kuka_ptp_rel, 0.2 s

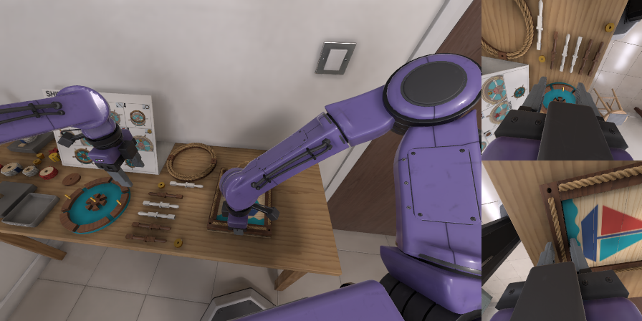R joints 129 19 48 127 -55 -58 31, 347 -64 39, 0 0 -100, 94 -33 0, 33. L joints 141 37 40 101 -27 -87 -44, 504 213 183, 0 0 -100, -94 33 0, 59. Torso joints 681. Base. Camera 126 -17 595, 64 -15 -75, -22 -98 0

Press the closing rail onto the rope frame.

R: PTP_REL {A1 -0.37, A2 -0.30, A3 -0.32, A4 -0.16, A5 -0.61, A6 0.48, A7 0.10}
